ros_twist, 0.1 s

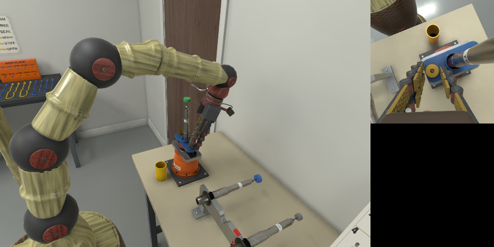R 543 58 1015, -31 15 -94, 45 89 0, 33. Camera 130 -501 1506, 47 72 -51, 84 -54 2

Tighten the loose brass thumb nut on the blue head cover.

twist: {linear: {x: -0.004, y: -0.001, z: -0.001}, angular: {x: -0.03, y: -0.03, z: -0.49}}
gripper: {position: 0.016}
